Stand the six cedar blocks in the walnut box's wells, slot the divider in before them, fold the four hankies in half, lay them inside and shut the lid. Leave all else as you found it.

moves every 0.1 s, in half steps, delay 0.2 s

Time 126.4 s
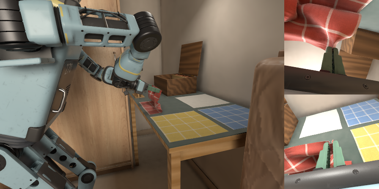C514 R518547446590538522523500403008e500482379 L510546478590538522477500597002e415527529

R531486509 L531488509
R527488507 L527490507501500498500
R510504501 L510502501
R491518497 L489518496
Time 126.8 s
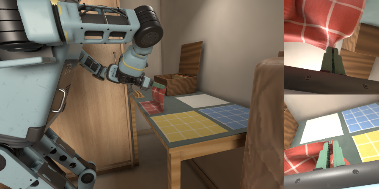C514 R525543447590538522523500403008e501478377 L517543480590538522477500597002e418526528

R480526495 L479526495
R480524495 L478524497e487502502
R481524493 L480526495
R482526492 L482524496
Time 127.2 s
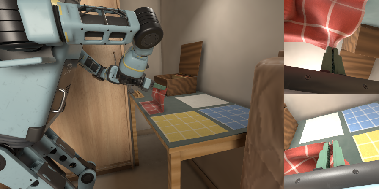C514 R525545447590538522523500403008e501480377 L516545480590537522477500597002e417527528

R483526494 L482524496
R482524496 L485522495
R484524497 L485522495
R484522497 L486524497
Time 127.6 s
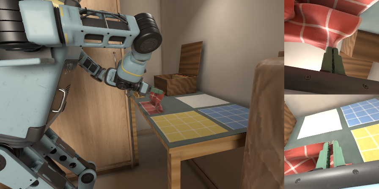C514 R521550446590538522523500403008e500484378 L512550479590537522477500597002e414528528

R484522497 L485522499
R484522497 L486522497
R486522497 L486522497
R487520495 L489522496
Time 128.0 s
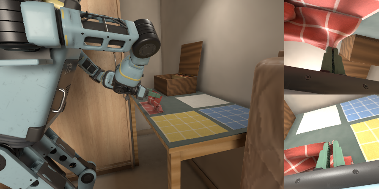C514 R517555445590538522523500403008e499488380 L509555479590537522477500597002e412530527

R491512497 L492514497
R496504499
hold
hold
